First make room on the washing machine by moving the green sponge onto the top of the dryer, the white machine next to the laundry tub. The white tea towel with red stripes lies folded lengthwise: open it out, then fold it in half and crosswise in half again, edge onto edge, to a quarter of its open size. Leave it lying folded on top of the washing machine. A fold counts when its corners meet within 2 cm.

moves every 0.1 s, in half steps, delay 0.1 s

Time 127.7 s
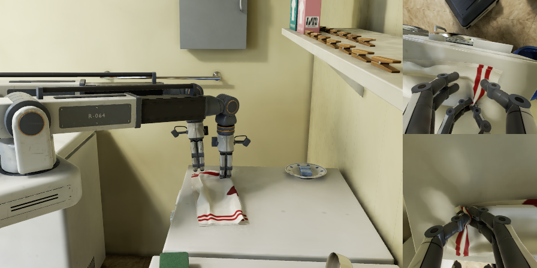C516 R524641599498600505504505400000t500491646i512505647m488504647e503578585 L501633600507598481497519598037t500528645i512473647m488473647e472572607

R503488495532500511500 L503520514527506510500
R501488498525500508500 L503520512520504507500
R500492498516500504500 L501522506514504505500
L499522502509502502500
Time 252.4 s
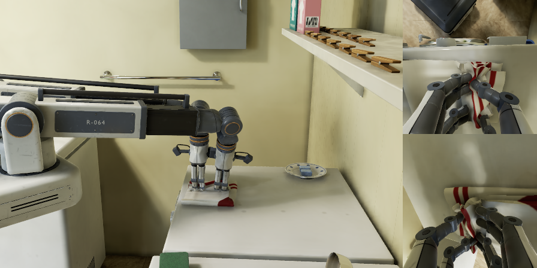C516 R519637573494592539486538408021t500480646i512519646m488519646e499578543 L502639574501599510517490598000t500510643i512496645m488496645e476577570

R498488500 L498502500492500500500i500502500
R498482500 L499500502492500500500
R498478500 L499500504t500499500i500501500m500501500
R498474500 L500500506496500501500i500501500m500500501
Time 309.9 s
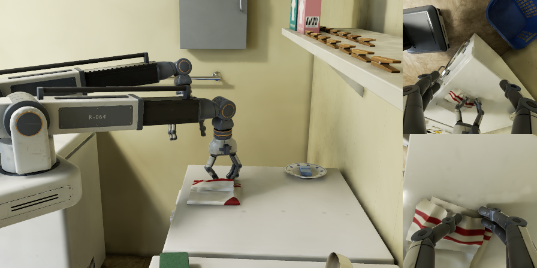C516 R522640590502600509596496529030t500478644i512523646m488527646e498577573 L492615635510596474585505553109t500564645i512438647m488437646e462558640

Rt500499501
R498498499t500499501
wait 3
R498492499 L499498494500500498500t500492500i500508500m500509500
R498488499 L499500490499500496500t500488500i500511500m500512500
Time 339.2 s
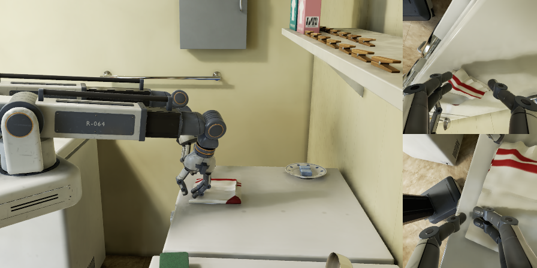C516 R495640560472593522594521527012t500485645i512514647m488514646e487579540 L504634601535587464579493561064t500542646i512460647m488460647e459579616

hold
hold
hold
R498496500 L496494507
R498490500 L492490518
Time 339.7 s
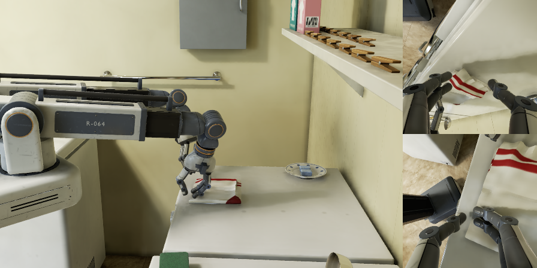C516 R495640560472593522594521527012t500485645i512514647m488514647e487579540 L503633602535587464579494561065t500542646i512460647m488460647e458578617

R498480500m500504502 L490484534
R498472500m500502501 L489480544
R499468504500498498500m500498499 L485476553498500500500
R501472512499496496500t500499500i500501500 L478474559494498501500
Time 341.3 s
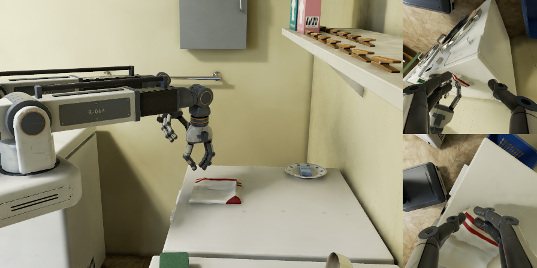C516 R501631596498600509587497549014t500484645i512515647m488515647e481570577 L485620642534574442571520567065t500542646i512460647m488460647e444574662

hold
hold
L498496499
hold
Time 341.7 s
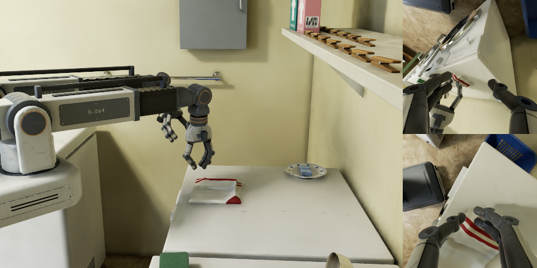C516 R501631597499600509587497549014t500484645i512515647m488515647e481570578 L485620642534574442571520567065t500542646i512460647m488460647e444574662

R499496496
L498498499
hold
R500498498
hold
R500500498
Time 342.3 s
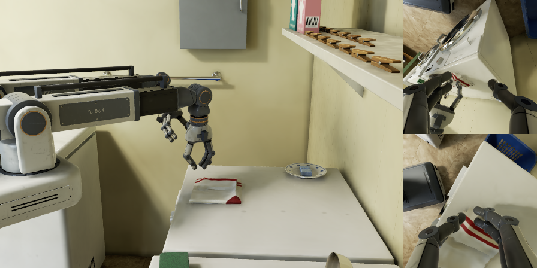C516 R501631597499600509587497549014t500484645i512515647m488515647e481570577 L485620642534574442571520567065t500542646i512460647m488460647e444574662

R501510498500498500500
R503522495500496500500
R501530496500496500500
R500532498
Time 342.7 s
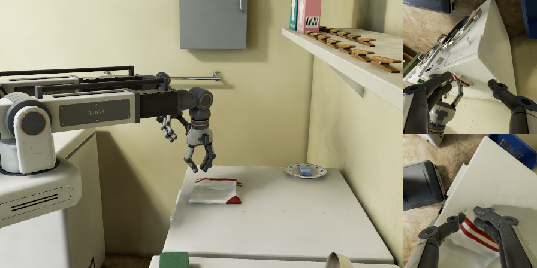C516 R502635596499600509586497551014t500484645i512515647m488515647e482572577 L485620642534574442571520567065t500542646i512460647m488460647e444574662

R498526500
R498520499
R498512499500500500500
R498508499
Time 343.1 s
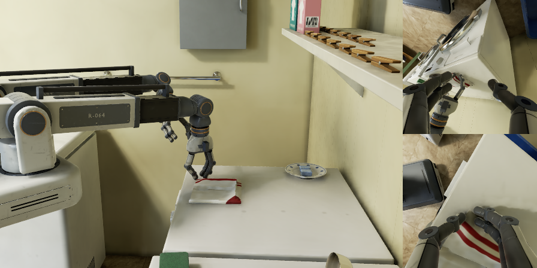C516 R502641596499600509586497551014t500484645i512515647m488515647e482577577 L485620642534574442571520567065t500542646i512460647m488460647e444574662

hold
hold
R498496500
R500490500
R502490501500498500500m500501501
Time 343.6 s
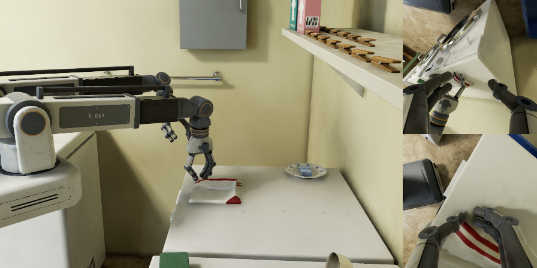C516 R502641596499600509586497551013t500484645i512515647m488514646e482577577 L485620642534574442571520567065t500542646i512460647m488460647e444574662

R504496501500496500500
R504502501500496500500
R502508500
hold
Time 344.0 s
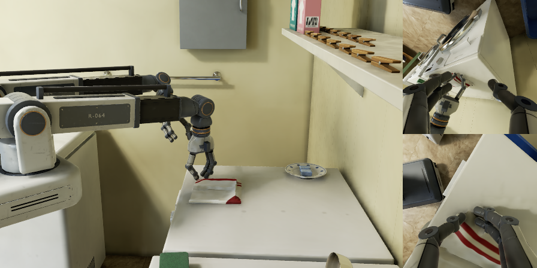C516 R503640597498600508585497553014t500484645i512515647m488515647e483577577 L485620642534574442571520567065t500542646i512460647m488460647e444574662

R498502499
hold
hold
R498502499500500498500m500501500
R496502499501498496500m500499500
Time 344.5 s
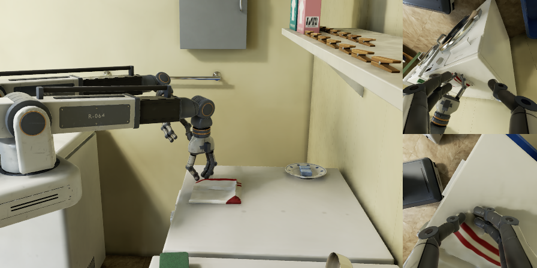C516 R503641597499600508585496553013t500484645i512515647m488514646e483578578 L485620642534574442571520567065t500542646i512460647m488460647e444574662

R494502500501490496500t500505498i500496499m500497499
R494502500501480498500t500510496i500492497m500492497
R494502500500474498500t500517492i500486494m500487495
R493500498500470498500t500521489i500483492m500483493
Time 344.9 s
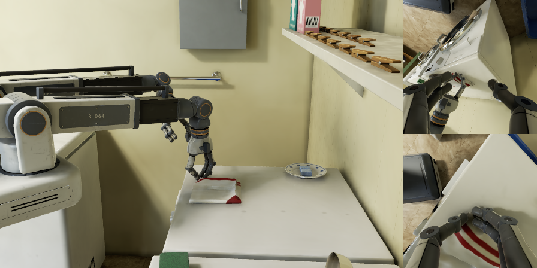C516 R503641597501600509579494561003t500490643i512510645m488510645e481578577 L485620642534574442571520567065t500542646i512460647m488460647e444574662

R493498498500468498500t500517491i500486494m500486494
R493496498501468498500t500511495m500490496
R496496499502480500500t500508497i500491497m500494498
R498498499500492500500t500505498i500493498m500495499
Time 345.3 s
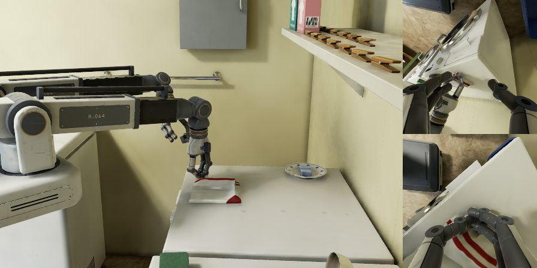C516 R501642597500600509564493577000t500500639i512504643m488501642e481578577 L485620642534574442571520567065t500542646i512460647m488460647e444574662

Rt500504499i500494498m500497499
Rt500501500i500496499m500499500
Rt500498502i500498500m500501501
R498494500t500497503i500500501m500502502
R498490500t500496503i500500501m500503502
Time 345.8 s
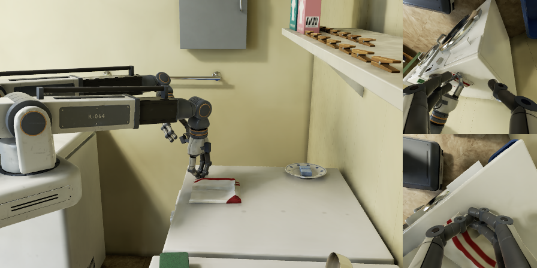C516 R501642596500600509563493578000t500499641i512505645m488503644e481578577 L485620642534574442571520567065t500542646i512460647m488460647e444574662

R498488499t500495502i500501500m500504501
R498486499t500490503i500505501m500508502
R500482498t500487503i500509501m500511502
R500476498t500480502i500518501m500519501
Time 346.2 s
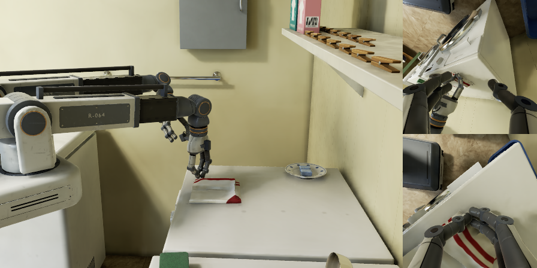C516 R501639597500600509563493578000t500492644i512508646m488508646e481577577 L485620642534574442571520567065t500542646i512460647m488460647e444574662

R500470498t500491501i500508501m500508501
R498464500t500487500i500512500m500512500
R498464500t500495500i500505500m500505500
R498470499t500488500i500512500m500512500
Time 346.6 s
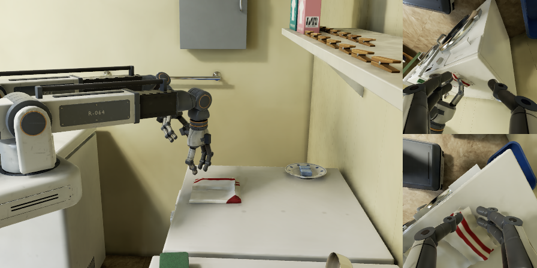C516 R501633597500600509563493578027t500477645i512521647m488521647e481572577 L485620642534574442571520567065t500542646i512460647m488460647e444574662

R498480499t500485500i500516500m500516500
R500486498
hold
hold
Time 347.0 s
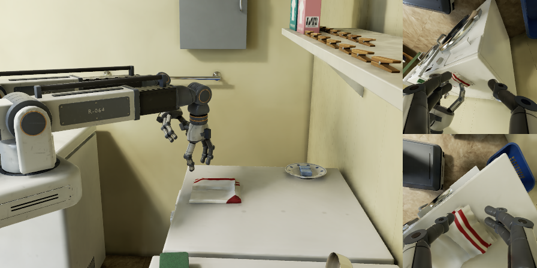C516 R501630597500600509563493578056t500463645i512536647m488536647e481569577 L485620642534574442571520567065t500542646i512460647m488460647e444574662

Ri500501500m500501500
hold
hold
R498496499
hold
R496496501
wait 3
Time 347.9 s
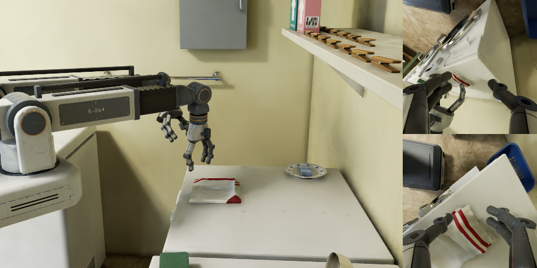C516 R501630597500600509563493578060t500461645i512538646m488538647e481568577 L485620642534574442571520567065t500542646i512460647m488460647e444574662

R499494490500502500500 L500498494502498501500t500492500i500508500m500508500
R501490479500504500500 L501500489503494505500t500488500i500512500m500512500
R504486466500508500500 L503500481506492509500t500488500i500512500m500512500
R503482456500512502500 L506502476511490510500t500488500i500512500m500512500
R505480445500514502500 L509504471511488512500t500487500i500513500m500512500
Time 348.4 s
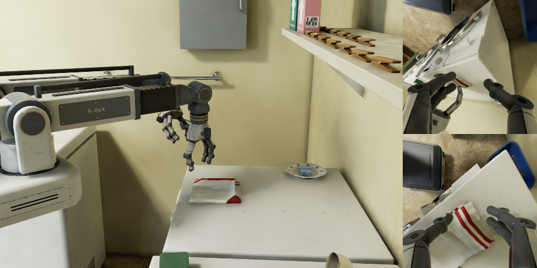C516 R502628593500600509565493576060t500461645i512538646m488538647e481567574 L485620641533577445568521570046t500532646i512469647m488469647e444573659

R506478443500514500500 L507504469512486514500t500487500i500513500m500512500
R506478443500514500500 L508504467512486514500t500487500i500513500m500513500
R506478443499514502500 L508504467514486513500t500497499i500503499m500502499
R506478441499514502500 L509506469514486513500t500493497i500505498m500505498
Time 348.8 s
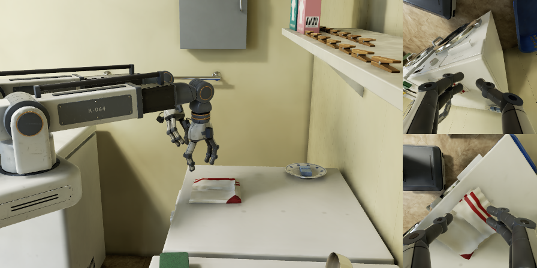C516 R503624580500600509573494568060t500461645i512538646m488538647e481563562 L487622634530585456558520579014t500516646i512485647m488484647e448570646

R506478443498514500500 L507504469512486514500t500498499i500501499m500501499
R506478443500514500500 L509504469512486514500t500495499i500504499m500504499
R504480443500514502500 L509504469512486514500t500494499i500505499m500505499
R505482445499514502500 L509506463512486514500t500494498i500506499m500505499
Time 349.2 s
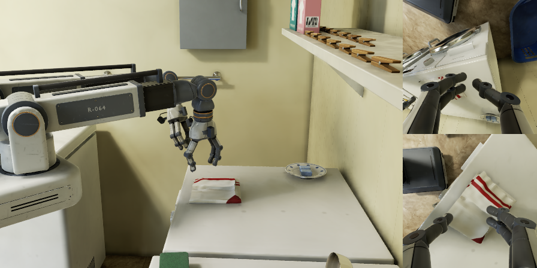C516 R505620570500600509579495561060t500461645i512538646m488538647e482561554 L489624629526590465549519585009t500513644i512487646m488486646e451569638

R506484451498512500500 L510508458514486513500t500502501i500500501m500500501
R507486455498510500500 L511510454514486513500t500502501i500498501m500498501
R506490457500510500500 L510510450511486512500t500499500i500501500m500500501
R506492457500510500500 L511510446511486512500t500501501i500499501m500499501
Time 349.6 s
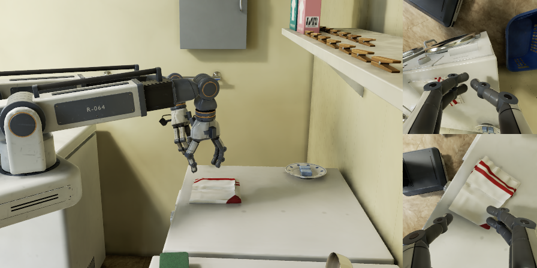C516 R507617559500600509584496554060t500461645i512538646m488538647e483559546 L492626621520595476538515591004t500510644i512490646m488488646e456568626

R506492457500510500500 L511510446512486514500t500498500i500502500m500502500
R506490459499510502500 L511510446512486514500t500503502i500499501m500501501
R506490459499510502500 L511512446512486514500m500501500
R506492459500508500500 L511512446512486514500
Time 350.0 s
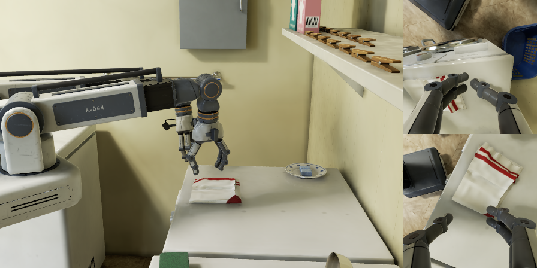C516 R508616550499600509588496547060t500461645i512538646m488538647e484558539 L494629610513598486527510596003t500510645i512490646m488489646e462569612

R506492459500508500500 L513510447512486514500t500501500
R505490462500510500500 L511510448512486514500
R505490464498510500500 L511510452511488512500
R503494472 L507506463508492508500
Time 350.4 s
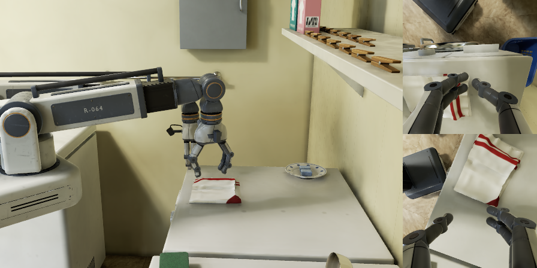C516 R510615542499600509591497541060t500461645i512538646m488538647e485557532 L497632599504600495516504599005t500512646i512489647m488489646e469570598

R501496481500504500500 L502504477505494505500
L499500490
L499498496
R498496500
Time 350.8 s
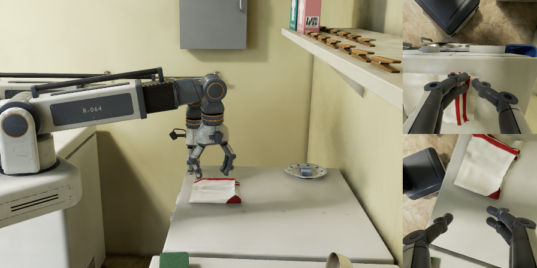C516 R511614538500600509592497538060t500461645i512538646m488538647e486556529 L498633593500600500511500599005t500512646i512489647m488489646e473572591

hold
L500500500
L506510500498500500500
L513520501
L515526502498500500500
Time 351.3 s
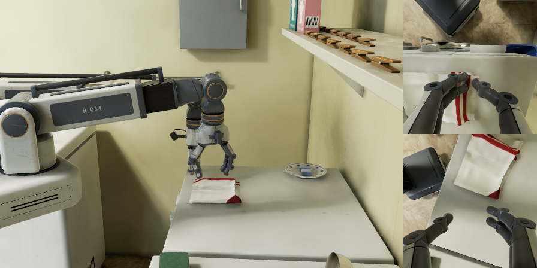C516 R511614538500600509592497538060t500461645i512538646m488538647e486556529 L499634593500600500511500599005t500512646i512489647m488489646e474572591

L513526501
L504520501
L500514500
L498508500
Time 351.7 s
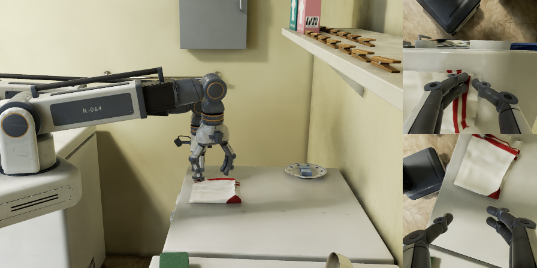C516 R511614538500600509592497538060t500461645i512538646m488538647e486556529 L502640593499600499511501599005t500512646i512489647m488489646e477578592

L498508500
Lt500501500m500499501
Lm500498501
Li500498501m500498502
hold
L499506502498500500500m500497502
L499506502488500501500i500497501
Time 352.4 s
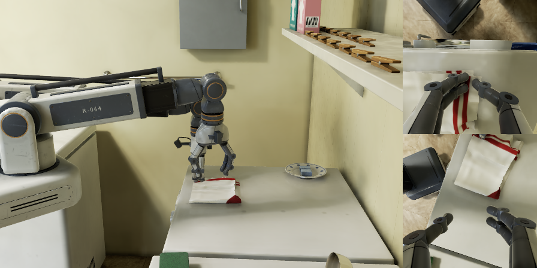C516 R511614538500600509592497538060t500461645i512538646m488538647e486556529 L502640593500600499511501599005t500512645i512490646m488490646e477578592

L499506504480500503500
L499506504484500502500t500501501
L498506500492500502500t500498501i500503501m500502501
L497506497496500501500t500497501i500505500m500505500
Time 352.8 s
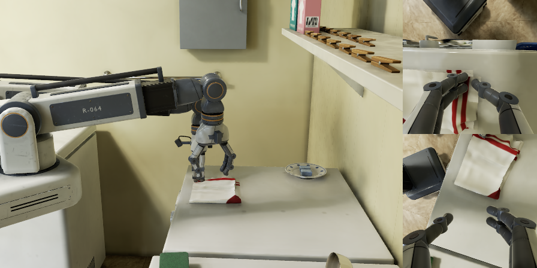C516 R511614538500600509592497538060t500461645i512538646m488538647e486556529 L502640594499599489511511599005t500511645i512488647m488489647e478578598

L497508495496500501500t500497501m500505500
L497508495496500501500t500496501i500506500m500506500
L497508495494500501500t500501500i500506499
Li500507499m500507499
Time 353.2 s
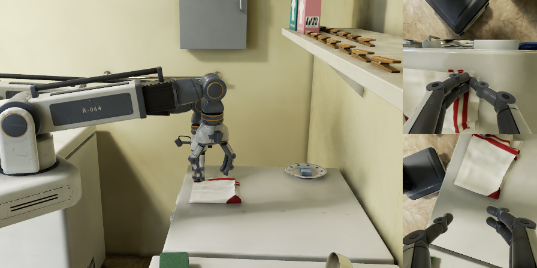C516 R511614538500600509592497538060t500461645i512538646m488538647e486556529 L502640593499599487511514598000t500508646i512492647m488492647e478578598

L497510497t500498500i500503499m500503499
Lt500494499i500504498m500504498
Lt500490497i500506497m500506497
Lt500490496i500508496m500508496
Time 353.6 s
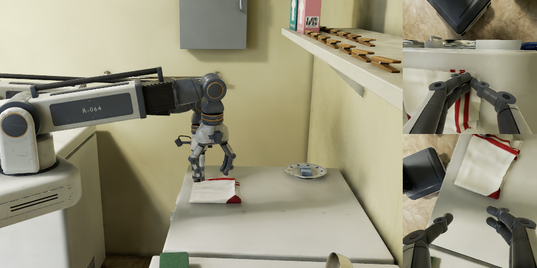C516 R511614538500600509592497538060t500461645i512538646m488538647e486556529 L502640593498599485511515598000t500509646i512494647m488494647e478578599

hold
L498508499
hold
L498506499
L498500499
L498496500t500494497i500504498m500506497
L499494502t500499499i500498500m500501499
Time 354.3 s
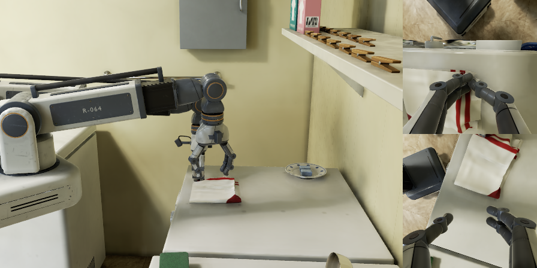C516 R511614538500600509592497538060t500461645i512538646m488538647e486556529 L502640592498599485511515598000t500506645i512498645m488495647e478578599

L499492504t500506500i500491501m500495499
L499486504t500515501i500484501m500486500
L499480504t500509501i500490501m500492500
L499472504t500513501i500486501m500487501
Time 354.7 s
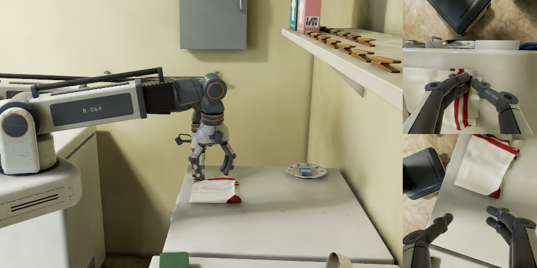C516 R511614538500600509592497538060t500461645i512538646m488538647e486556529 L502638593498599485511515598008t500514645i512489646m488488646e478577599

L495468505t500505500i500494501m500495500
L487466505t500512500i500487500m500488500
L483470504t500505500i500494500m500495500
L482478502t500512500i500488500m500488500
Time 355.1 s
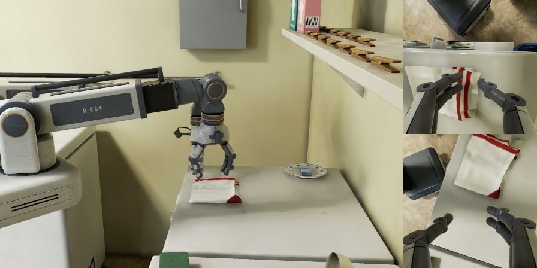C516 R511614538500600509592497538060t500461645i512538646m488538647e486556529 L501632594498599485511515598029t500524646i512478647m488478646e477572600

L486486502t500513500i500486500m500486500
L490492501t500512500
hold
hold
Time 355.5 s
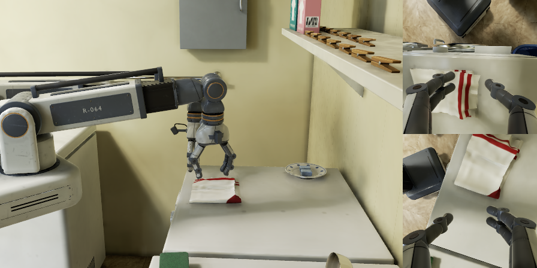C516 R511614538500600509592497538060t500461645i512538646m488538647e486556529 L498630594498599485511515598056t500537646i512464647m488464647e474570600

hold
hold
L500500498502500500500t500496500i500503500m500503500
L501502498t500488500i500512500m500512500
L501504498504500499500t500488500
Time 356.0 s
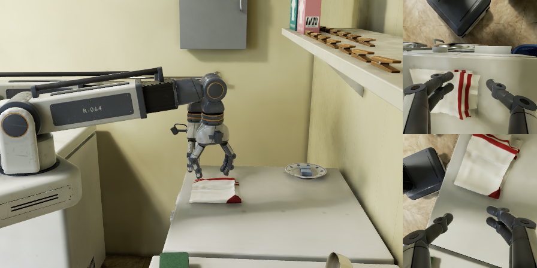C516 R511614538500600509592497538060t500461645i512538646m488538647e486556529 L498630594498599485511515598056t500537646i512463646m488464647e474570600

L501506498t500488500i500512500m500512500
L501506496504500499500t500487500i500512500m500512500
L503506495504500499500t500489500i500512500m500512500
L503506497504500501500t500496499i500503500m500503500
